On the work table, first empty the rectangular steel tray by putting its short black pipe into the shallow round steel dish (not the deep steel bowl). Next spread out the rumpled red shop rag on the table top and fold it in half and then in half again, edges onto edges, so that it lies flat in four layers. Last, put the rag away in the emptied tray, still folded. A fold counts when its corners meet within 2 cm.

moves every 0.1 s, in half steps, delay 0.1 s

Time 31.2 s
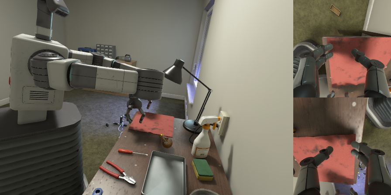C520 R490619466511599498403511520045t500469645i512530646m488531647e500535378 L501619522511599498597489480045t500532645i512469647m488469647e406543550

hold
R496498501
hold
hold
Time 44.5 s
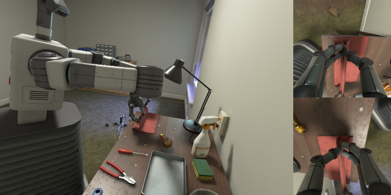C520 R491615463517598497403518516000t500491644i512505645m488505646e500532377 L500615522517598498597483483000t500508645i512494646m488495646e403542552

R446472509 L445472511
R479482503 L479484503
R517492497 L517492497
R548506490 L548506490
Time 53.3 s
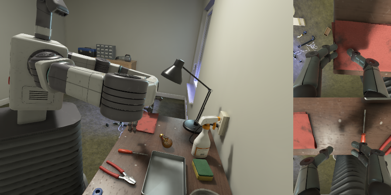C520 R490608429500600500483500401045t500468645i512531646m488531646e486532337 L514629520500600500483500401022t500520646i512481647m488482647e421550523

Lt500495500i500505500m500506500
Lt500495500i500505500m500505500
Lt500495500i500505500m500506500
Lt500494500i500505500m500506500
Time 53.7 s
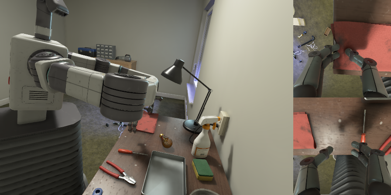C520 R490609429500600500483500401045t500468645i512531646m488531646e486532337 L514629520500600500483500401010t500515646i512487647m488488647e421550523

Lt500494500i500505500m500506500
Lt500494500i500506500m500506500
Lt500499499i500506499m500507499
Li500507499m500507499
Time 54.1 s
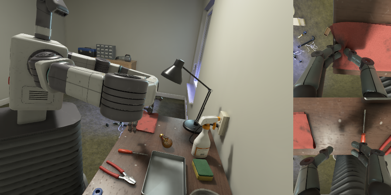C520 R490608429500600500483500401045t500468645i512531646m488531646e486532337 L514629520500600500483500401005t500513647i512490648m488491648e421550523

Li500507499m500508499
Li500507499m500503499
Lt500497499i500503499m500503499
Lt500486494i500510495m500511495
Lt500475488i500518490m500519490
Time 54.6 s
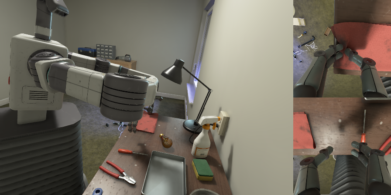C520 R490609429500600500483500401045t500468645i512531646m488531646e486532337 L514629520500600500483500401003t500515646i512494648m488494648e421550523

Lt500469482i500523486m500524486
Lt500471483
Li500522487
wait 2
L494494497
L493482495
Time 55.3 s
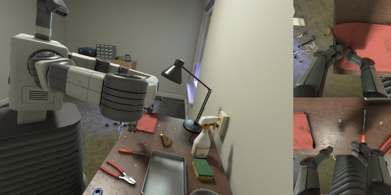C520 R490608429500600500483500401045t500468645i512531646m488531646e486532337 L514629520500600500483500401000t500511645i512496646m488497646e421550523

L492464488498500498500
L493448485499500496500
L492442478499500496500
L489442470499500496500
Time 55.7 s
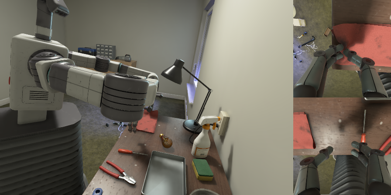C520 R490608429500600500483500401045t500468645i512531646m488531646e486532336 L513620516502600500483500401000t500511645i512496646m488497646e419545529

L487446457499500494500
L486454449499500494500
L486460441497500493500
L486466443497500493500
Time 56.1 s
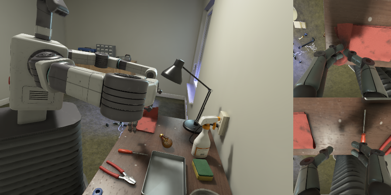C520 R490608429500600500483500401045t500468645i512531646m488531646e486532336 L512612508506600499483500401000t500511645i512496646m488497646e418541534

L488472453
L491482470498500498500
L494490485
hold
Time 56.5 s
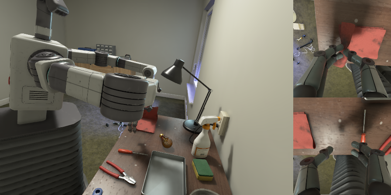C520 R490608429500600500483500401045t500468645i512531646m488531646e486532337 L510607499509600498483500401000t500511645i512496646m488497646e417539535

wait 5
L498498502
hold
L498496500
L498496500
L496496497
L494498489500500498500
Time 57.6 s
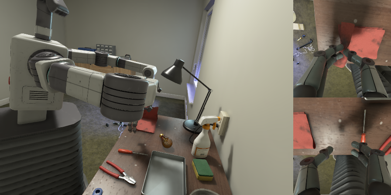C520 R490608429500600500483500401045t500468645i512531646m488531646e486532337 L510607499509600498483499401000t500511645i512496646m488497646e417539535

L490502474499500496500
L486510451499500496500
L483516434499500496500e511504484
Re503494505 L483524424500500498500
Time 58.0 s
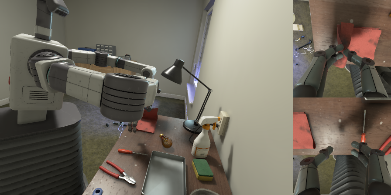C520 R490608429500600500483500401045t500468645i512531646m488531646e486532337 L509608493511599498483499401000t500511645i512496646m488497646e417539535

L484530426500500502500
L487534435499500504500
L488536449501500504500
L491534460501500504500
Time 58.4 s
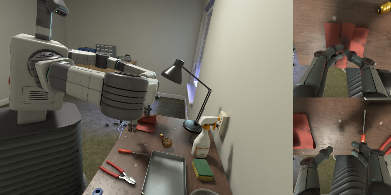C520 R490608429500600500483500401045t500468645i512531646m488531646e486531337 L506615478510599498483499401000t500511645i512496646m488497646e421541528

L491530468501500504500
L492524478
L494514487500500502500
L497504493
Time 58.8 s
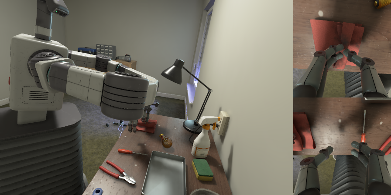C520 R490609429500600500483500401045t500468645i512531646m488531646e486531337 L505622471507600499483500401000t500511645i512496646m488497646e423545521

hold
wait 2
Lt500477487i500518490m500518490
Lt500494495i500500497m500500497
Lt500514500i500480500m500479500
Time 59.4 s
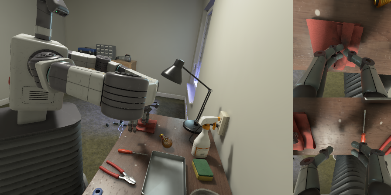C520 R490609429500600500483500401045t500468645i512531646m488531646e486531337 L505623470507600498483500401000t500511645i512495646m488496646e423545521

Lt500522501i500478500m500477500
Lt500525502i500473501m500471501
Lt500513501i500484501m500484501
Lt500504500i500493500m500492500
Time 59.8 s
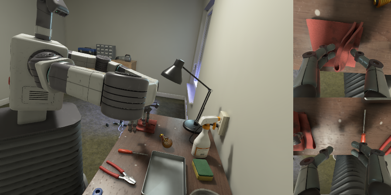C520 R490609429500600500483500401045t500468645i512531646m488531646e486531337 L505623470507600498483499401044t500532646i512471647m488471647e423545521

Lm500499500
hold
hold
hold
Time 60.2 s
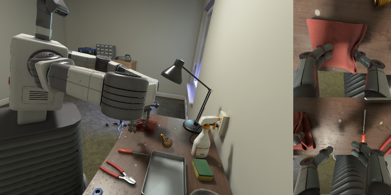C520 R490609429500600500483500401045t500468645i512531646m488531646e486531337 L505623470507600498483499401049t500534645i512468647m488468647e423545521

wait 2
L496496497
L495498493
L494498487
L493498483
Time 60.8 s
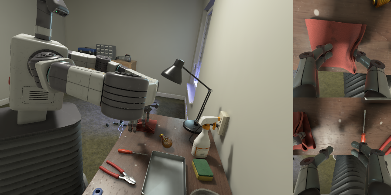C520 R490609429500600500483500401045t500468645i512531646m488531646e486531337 L505623469507600498483499401049t500534645i512468647m488468647e423545520

L493498481
L493498481
L493498481
L493498481
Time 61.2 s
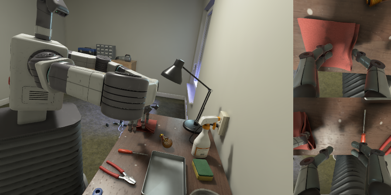C520 R490609429500600500483500401045t500468645i512531646m488531646e486531337 L504623465507600498483499401049t500534645i512468647m488468647e424546519

L493498481
L495492483
L496480487
L495466491
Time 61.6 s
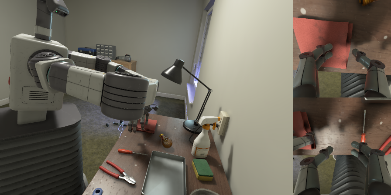C520 R490609429500600500483500401045t500468645i512531646m488531646e486531337 L504622461507600498483499401049t500534645i512468647m488468647e425545516

L494454499
R499498504 L491448515
R500500510 L486452536
R503500517 L477462561
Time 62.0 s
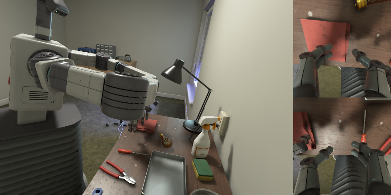C520 R491609429500600500483500401045t500468645i512531646m488531646e486531337 L503614462507600498483500401049t500534645i512468647m488468647e424541519

R506500523 L469468584
R508502526 L465472599
R507504528 L464474601
R507504528 L464474601
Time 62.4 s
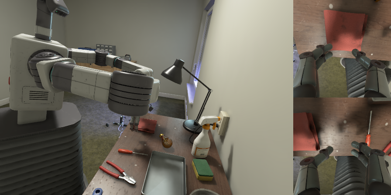C520 R493610435500600500483500401045t500468645i512531646m488531646e490531343 L496608483507600498483499401049t500534645i512468647m488468647e415537538

R509502530500500498500 L462472603
R512504539499500496500 L462474601
R516508549499500494500 L462474603
R520510562497500491500 L464476603
